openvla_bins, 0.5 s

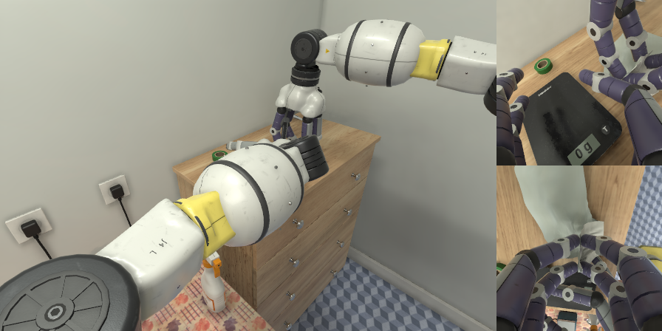R 156 -54 941, -5 82 57, 75 41 -53, 0, tips 30 -10 235, 29 14 235, -29 8 236, -29 -15 235. L 51 -17 907, -21 -1 98, 97 14 21, 102, tips 29 11 233, 29 -117 235, -29 -117 235, -29 116 235. Camera 1485, -2 -85 -52

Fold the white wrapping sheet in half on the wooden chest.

143 118 107 120 128 116 0 128 128 128 128 128 128 128 128 128 128 128 128 128 128 128 128 128 128 129 128 128 128 128 128 128 128 128 128 128 128 128
